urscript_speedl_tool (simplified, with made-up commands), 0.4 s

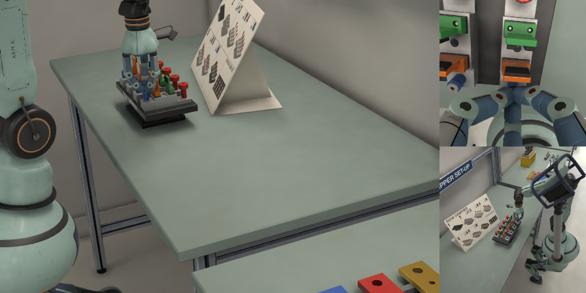R -223 600 1629, 0 100 0, -4 0 -100, 0, tips 0 -7 148, 7 4 148, -8 4 148. Base. Camera 724, -3 43 90, 100 6 0

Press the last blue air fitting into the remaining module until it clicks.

speedl(in_tool([0.000, 0.000, 0.009, 0.00, 0.00, 0.00]), a=5)
rq_move(221)
set_thumb([0.000, 0.054, -0.037])
set_index([-0.065, -0.036, -0.057])
set_middle([0.059, -0.033, -0.055])
set_base([0.000, 0.000, 0.000])
